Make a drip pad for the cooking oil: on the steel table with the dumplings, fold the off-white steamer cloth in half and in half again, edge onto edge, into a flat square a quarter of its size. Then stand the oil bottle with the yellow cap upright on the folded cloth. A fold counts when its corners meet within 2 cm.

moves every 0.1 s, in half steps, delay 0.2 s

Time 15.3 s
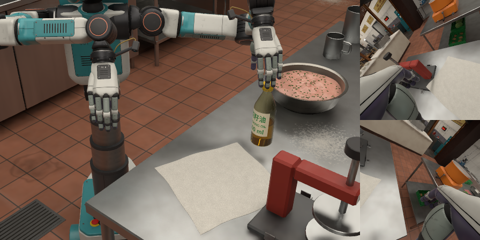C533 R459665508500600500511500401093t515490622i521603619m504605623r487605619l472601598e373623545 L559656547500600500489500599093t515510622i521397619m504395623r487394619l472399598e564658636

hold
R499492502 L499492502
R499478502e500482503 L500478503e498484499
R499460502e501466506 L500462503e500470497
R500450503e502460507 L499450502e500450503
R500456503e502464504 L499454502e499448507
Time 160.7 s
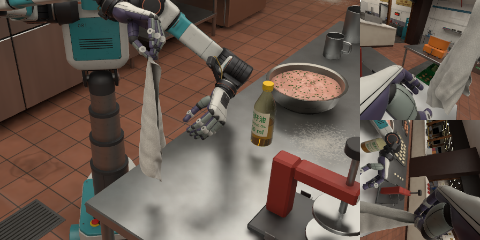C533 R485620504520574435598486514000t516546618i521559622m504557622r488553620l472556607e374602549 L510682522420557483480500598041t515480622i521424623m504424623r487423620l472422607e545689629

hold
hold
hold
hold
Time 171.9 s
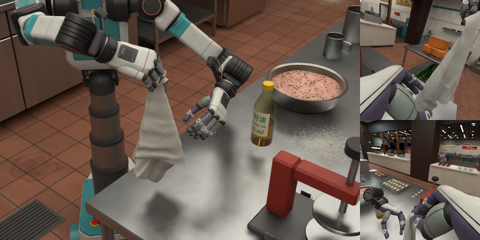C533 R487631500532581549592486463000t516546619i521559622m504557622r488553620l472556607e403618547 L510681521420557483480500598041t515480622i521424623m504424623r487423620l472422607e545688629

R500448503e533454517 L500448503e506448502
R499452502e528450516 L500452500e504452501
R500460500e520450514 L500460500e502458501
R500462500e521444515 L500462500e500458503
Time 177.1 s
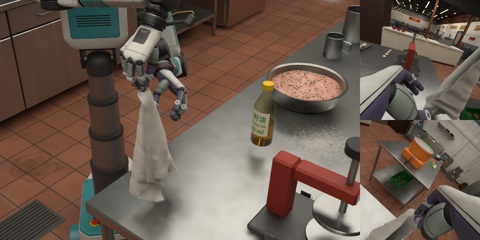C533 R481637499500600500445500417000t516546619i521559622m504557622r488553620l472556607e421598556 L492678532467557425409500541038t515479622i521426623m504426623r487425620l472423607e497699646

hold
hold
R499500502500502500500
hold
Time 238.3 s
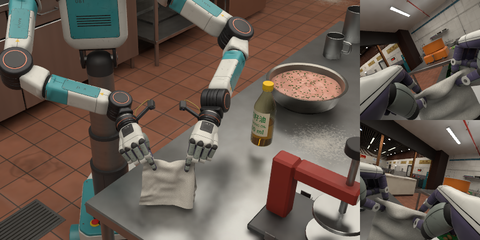C533 R485700498551573455494451413000t516543621i517558621m507533572r492529565l483531557e384656555 L509700497468583455505549587000t516456620i516441622m507467570r492471564l482469557e549655615

R503546552494500501500e508534522 L502546551494500501500
R505546551494500501500e509534523 L503546549494500501500
R503542549494500501500e509532523 L502544548494500501500
R503538547494500501500e509528523 L503538547494500501500
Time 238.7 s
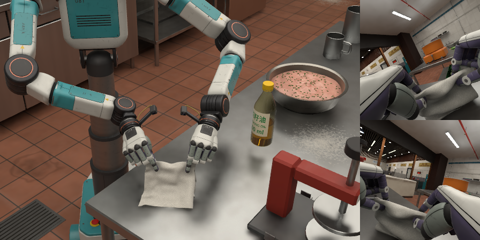C533 R486710509551571452494447415000t516543621i517558621m507533572r492529565l483531557e385664559 L509710508468581451505553585000t516456620i516441622m507467570r492471564l482469557e548662626

R504534545496500499500e508526522 L501534545
R502526541496500499500e507522519 L502526541497500500500
R501516530 L501518530497500500500
R500510518 L500510518497500500500
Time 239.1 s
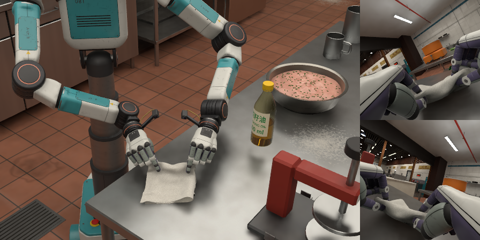C533 R487719519551569449494444418000t516543621i517558621m507533572r492529565l483531557e387671565 L510719518467579448504556583000t516456620i516441622m507467570r492471564l482469557e546667636

R501504508499500502500
hold
R500500500
hold
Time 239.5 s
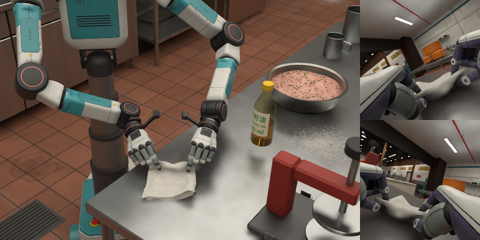C533 R487722524551568448495442419000t516543621i517558621m507533572r492529565l483531557e388673567 L510722522467578447504557582000t516456620i516441622m507467570r492471564l482469557e546668640

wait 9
R499498502 Li503517494
L500498503t501488495i503516495
R500498503 Lt500492497i502513496m500500503r500500503l501500502
R500496503r500500499 L499496504t499502500i500505499m500498510r500499509l500499509
R499496504501498498500t500502499i500495499m500501503r500500502l500501504 L499496504t498510502i499497501m500498513r500499508
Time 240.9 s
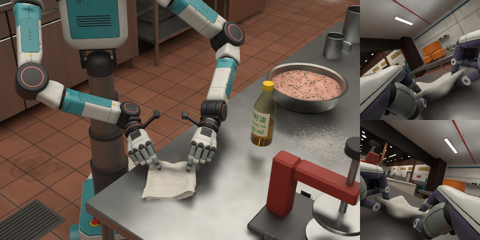C533 R487722524551569448495442419000t516543621i517558621m507533572r492529565l483531557e388673567 L510722523467578447504557582000t517456620i517441622m507467570r492471564l482469557e546668640

R499496504t499494500i499501500m500500507r499501507l500500505 L499496504t499508502i500499500m500499507l500499511
R500496503t499488501i498506501m500502509r499500508l499501508 L500496503t499509501i499495501m500499503r500499503l500499507
R500494503t499494501i499502500r499502509 L500494503t500503500i500499500m499498506r500499503
R499492504503500500500t500494501i500504501m500503509r500502507 L501492506501502498500t500504500i500496501r499499503
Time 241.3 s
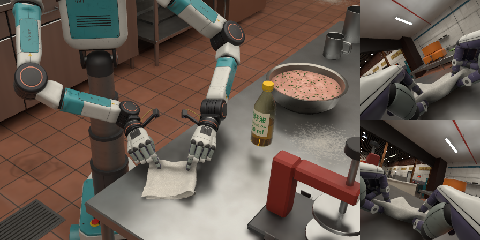C533 R487721525552569449495443418000t516540621i516559622m507533576r492530570l483531561e387673567 L510721523467578447504557582000t515464622i516440622m507466581r492470573l482469567e546668641

R499490507t500498500i500501500l500501506 L499490507504502498500t500502500i500498500r499499503
R500478516511500499500t500495500i499505501 L500478516511500499500t500505500i499495501
R501466524518500500500t500497500i499503500 L504466524518500500500t500503500i499497500
R497448526524500499500t500495500i499505501e480478481 L508448525524500499500t500505500i499495500
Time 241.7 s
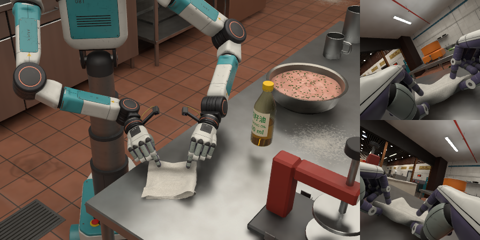C533 R487719526552570450495445417002t515532622i516563622m507536586r492531578l482532568e387673566 L510719525467580449505555583003t515468622i516437622m506464587r491469578l482468570e547666641

R488434521528500497500t500498500i500502500e472468474 L513434519528500497500t500502500i500497500
R475424511531500497500t500495500i500505500e462462471 L522422508531500497500t500505500i500495500
R467422502530500499500t500498500i500501500e456460471 L530420499528500497500
R473436498521500499500t500495500i500504500e467466477 L527436496521500499500t500506500i499494500
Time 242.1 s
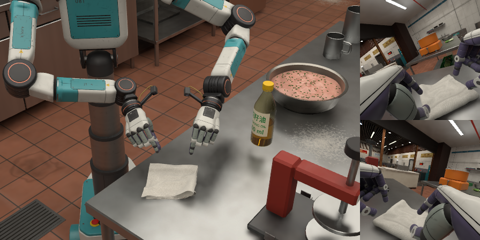C533 R485707532553577465494462408009t515528622i515567623m507536587r492532578l482532570e382668562 L513707530469588465506538592010t515473622i515432622m506464587r491469578l482468570e554654643

R481458497513500500500t500493500i500506500e479476485 L518458497513502500500t500508500i499492500
R491480498t500490500i500510500 L508480499507502501500t500510500i500490500
Rt500489500i500511500 L503492500t500511500i500489500
Rt500489500i500511500 Lt500511500i500490500
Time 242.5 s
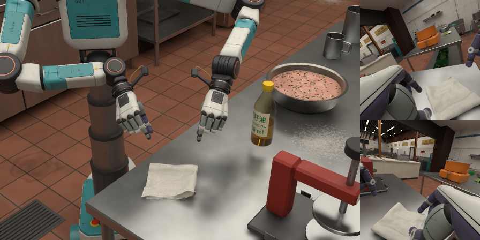C533 R480695532553581476494476403018t515522622i515573623m507536587r492532578l482532570e374661558 L518695529469593478506525597021t515480622i515425623m506464587r491469578l482468570e561637638

Rt500491500i500509500 Li500493500
Lt500504500
hold
R497498500t501502500i500498500 L498500499t500499500i500502500
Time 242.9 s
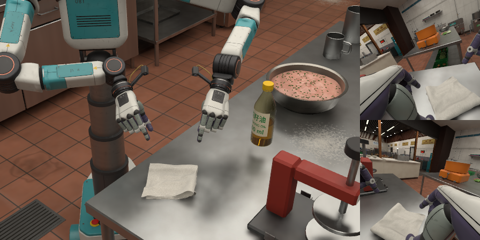C533 R480695532553581476494476403037t515509622i515586623m507536587r492532578l482532570e374661557 L518695529469593479506524597038t515492622i515413623m506464587r491469578l482468570e561636638

R491500495497496500500t501505500i500494500 L498502496501500498500t500496500i500505500
R482500487495488503500t500505500i500495500 L498504490503500497500
R468502476489480507500t500503500i500495500 L494508482504500495500i499506500
R457504467485474508500e435466493 L492510475507502495500
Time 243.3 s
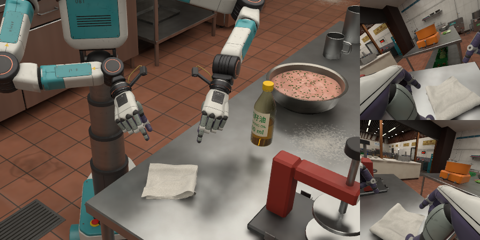C533 R479695531553581476497474403034t515511622i515583623m507536587r492532578l482532570e373660557 L518695529470593480507523597035t515490622i515416623m506464587r491469578l482468570e561637637

R446504458481468510500e424454494 L493514471509502495500t500499500i500503500
R440504453478462510500t500501500e418452499 L491514467509502495500t500499500
R437504450478460510500t500502500e421454504 L488516467508502494500t500498500
R437506450478462510500t500502500e434458507 L488516467509502492500t500496500
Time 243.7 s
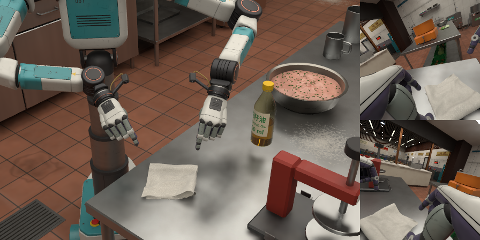C533 R469696523552582478520463409030t515513622i515580623m507536587r492532578l482532570e359653556 L517698523473595486508517598031t515488622i515420623m506464587r491469578l482468570e558644632

R447510448478464510500i500495500e451466509 L491516467511500493500i500505501m500500499r500500499
R458518444480464512500t500506499i500491500m500499497r500499496l501500498e471480507 L491520467509500495500i500500501m501500500
R472526440480466512500t500499500i499500500m499500500r500500499l500500501 L493524468508502494500
R483534436481466510500t499500500i500504500 L494524469508502494500
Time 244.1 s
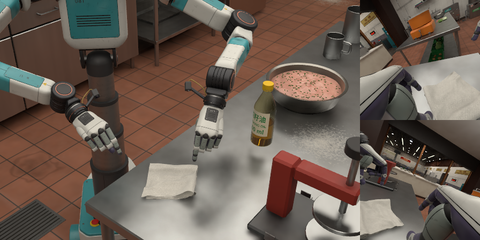C533 R456698511551583478548452427026t515515622i515577623m507536587r492532578l482532570e345644557 L515702516477597493510509599026t515484622i515423623m506464587r491469578l482468570e554651622

R493540434482468509500t500498500i500505500m500501502r500500501 L493524471507502495500
R495542434482470509500 L495526472507502495500m499500500
R497540441485474508500 L495524475507500495500
R497532451488478508500 L495518478505500497500
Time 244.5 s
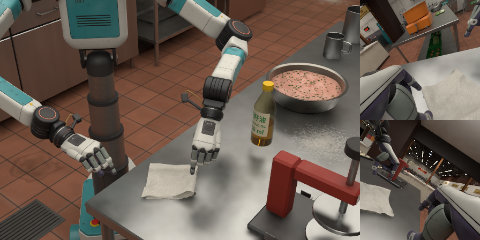C533 R453707496550584479568447449027t515516622i515579623m506536587r492532578l482532570e347648558 L513708509481598500512503599026t515484622i515421623m507464587r491469578l482468570e548656613

R497522466491484505500 L497512485
R498512480493492502500 L499508492501500498500
R499506492496496502500
hold
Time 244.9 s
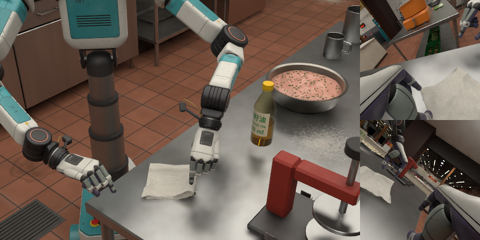C533 R452713486549585480577447465027t515516622i515579623m507537587r492532578l482532570e357657558 L512712505483598504512499599026t515484622i515421623m506464587r491469578l482468570e544658607

hold
hold
R499498502
hold
hold
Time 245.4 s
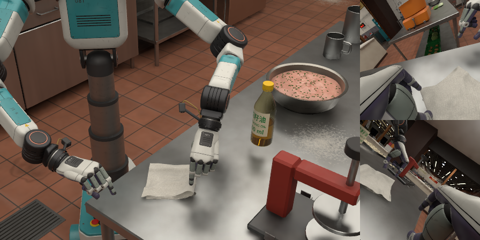C533 R452714486548585479578447466027t515516622i515579623m507537587r492532578l482532570e359657558 L512713505483599504512498599026t515484622i515421623m506464587r491469578l482468570e543658606

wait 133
R501500498498502496500
R504500495496506492500
R509500492493508486500
R512500489488512483500
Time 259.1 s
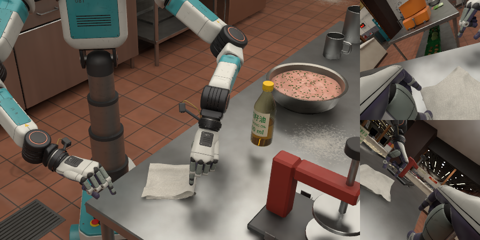C533 R452714486549584478577446466027t515516622i515579623m507537587r492532578l482532570e359658559 L513713505483599504512498599026t515484622i515421623m506464587r491469578l482468570e543658606

R512504486488514480500
R513502485487514478500
R513502485487514478500
R513504485487514478500
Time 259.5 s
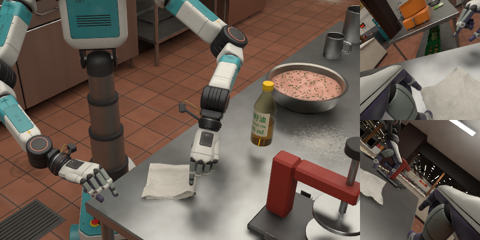C533 R454714483557576468567435464027t515516622i515579623m507537587r492532578l482532570e363668565 L513713505483599504512498599026t515484622i515421623m506464587r491469578l482468570e543658606

R513504485487514478500
R512504486488514480500
R508502491492512485500
R507502495494508492500
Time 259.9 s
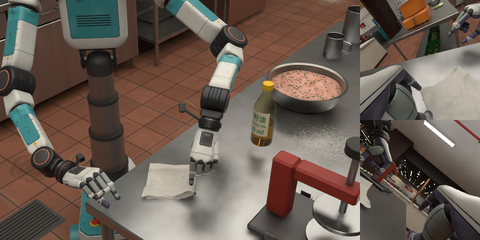C533 R458714479565562455551421465027t515516622i515579623m507537587r492532578l482532570e375678572 L513713505483599504512498599026t515484622i515421623m506464587r491469578l482468570e543658606

hold
hold
hold
hold
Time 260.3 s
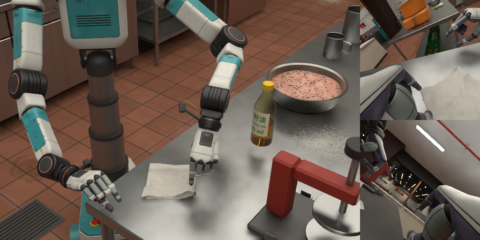C533 R459715477566555449543416466027t515516622i515579623m507537587r492532578l482532570e382680574 L513713505483599504512498599026t515484622i515421623m506464587r491469578l482468570e543658606

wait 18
L499500502
L499504502
L499508504
L499516507
L499522507
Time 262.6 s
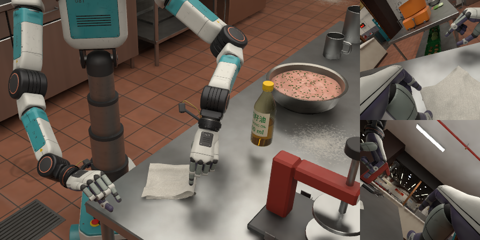C533 R459714477566555449543416466027t515516622i515579623m507537587r492532578l482532570e382680574 L512713505483599504512498599026t515484622i515421623m506464587r491469578l482468570e543659606

L501522506
L500522503
L502520501
L503520503
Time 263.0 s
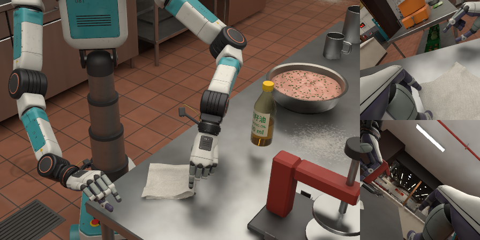C533 R459714477566555449543416466027t515516622i515579623m507537587r492532578l482532570e382680574 L512717506483599504512498599026t515484622i515421623m506464587r491469578l482468570e543660607

L504518501t501496499m500500499
L503516500t501488498i500507500m501501496r500501496l501500497
L503512500t501482496i501515499m501502496l502501496
L502508501m500502496r500501496
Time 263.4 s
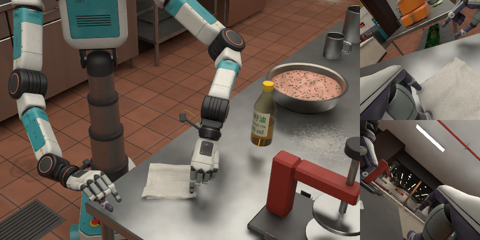C533 R459714477566555449543416466027t515516622i515579623m507537587r492532578l482532570e382680574 L513722506483598504513498599026t515483622i515421623m506464587r491469578l482468570e542662607

Lt501485497i502515497m500502496r500501496l502500496
Lt500494500i500506499m500502496r500501496l501500496
Lt500500502i499500500m500501496r500501496
Lt499503502i499495501m500501496r500501496l501501496
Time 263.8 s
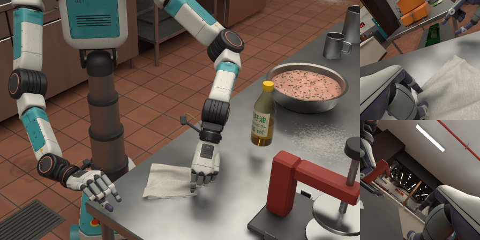C533 R459714477566555449543416466027t515516622i515579623m507537587r492532578l482532570e382680574 L513724506483599504512498599000t516465618i517436622m506466582r491470574l483469565e541662607

Lt499503502m500501496r500501496l501500498
L500500500i499496501m500500498r500500497l500500501
L500504500t499502501m500499502r500499500l500499504
L500506500m500498504r500499502l500499505
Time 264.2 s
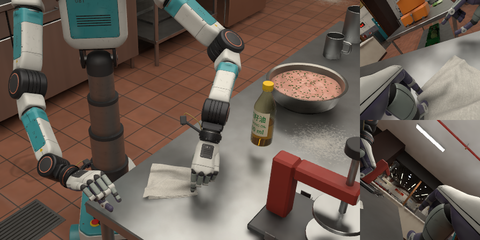C533 R459714477566555449543416466027t515516622i515579623m507537587r492532578l482532570e382680574 L513724506483599504512498599000t516465620i516435622m507468576r492471569l483469560e541662607

L499508502t500501501m500498505r500499503l500499505
Li500499500m500499504r500500503l500499504
L500508503m500499504r500500502l500500504
L500510503i500499500r500500502
